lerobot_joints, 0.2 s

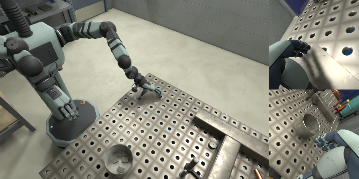R joints 147 21 52 100 57 -14 -13, 537 -118 203, 0 0 -100, 100 0 0, 81, tips 13 -10 103, 18 89 104, 3 90 105, -11 90 102. L joints 109 23 49 66 54 10 6, 684 269 6, 19 -15 -97, -69 -72 -3, 81, tips 12 22 97, 18 -100 97, 3 -100 99, -10 -101 95. Torso joints 674. Camera 944 -214 716, -40 51 -76, 78 63 2
{"right_j1.pos": 147.5, "right_j2.pos": 20.7, "right_j3.pos": 52.4, "right_j4.pos": 100.3, "right_j5.pos": 57.4, "right_j6.pos": -13.5, "right_j7.pos": -12.9, "right_grip.pos": 100, "right_thumb_x.pos": 12.5, "right_thumb_y.pos": -10.3, "right_thumb_z.pos": 103.3, "right_index_x.pos": 17.8, "right_index_y.pos": 89.0, "right_index_z.pos": 104.3, "right_middle_x.pos": 3.3, "right_middle_y.pos": 89.6, "right_middle_z.pos": 105.3, "right_ring_x.pos": -10.6, "right_ring_y.pos": 89.9, "right_ring_z.pos": 102.2, "left_j1.pos": 109.1, "left_j2.pos": 22.6, "left_j3.pos": 48.8, "left_j4.pos": 66.1, "left_j5.pos": 54.1, "left_j6.pos": 9.9, "left_j7.pos": 6.2, "left_grip.pos": 100, "left_thumb_x.pos": 12.5, "left_thumb_y.pos": 21.6, "left_thumb_z.pos": 96.9, "left_index_x.pos": 17.6, "left_index_y.pos": -99.7, "left_index_z.pos": 97.3, "left_middle_x.pos": 3.4, "left_middle_y.pos": -100.4, "left_middle_z.pos": 98.5, "left_ring_x.pos": -10.3, "left_ring_y.pos": -101.4, "left_ring_z.pos": 95.4, "t1.pos": 674.1}

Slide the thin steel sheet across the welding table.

{"right_j1.pos": 147.4, "right_j2.pos": 20.7, "right_j3.pos": 52.4, "right_j4.pos": 100.2, "right_j5.pos": 57.4, "right_j6.pos": -13.5, "right_j7.pos": -12.9, "right_grip.pos": 100, "right_thumb_x.pos": 12.5, "right_thumb_y.pos": -10.3, "right_thumb_z.pos": 103.3, "right_index_x.pos": 17.8, "right_index_y.pos": 89.0, "right_index_z.pos": 104.3, "right_middle_x.pos": 3.3, "right_middle_y.pos": 89.6, "right_middle_z.pos": 105.3, "right_ring_x.pos": -10.6, "right_ring_y.pos": 89.9, "right_ring_z.pos": 102.2, "left_j1.pos": 109.5, "left_j2.pos": 22.5, "left_j3.pos": 49.2, "left_j4.pos": 68.2, "left_j5.pos": 54.5, "left_j6.pos": 10.6, "left_j7.pos": 7.3, "left_grip.pos": 100, "left_thumb_x.pos": 12.3, "left_thumb_y.pos": 21.4, "left_thumb_z.pos": 97.0, "left_index_x.pos": 17.4, "left_index_y.pos": -100.1, "left_index_z.pos": 98.0, "left_middle_x.pos": 3.3, "left_middle_y.pos": -97.1, "left_middle_z.pos": 99.7, "left_ring_x.pos": -10.3, "left_ring_y.pos": -101.2, "left_ring_z.pos": 95.6, "t1.pos": 674.0}
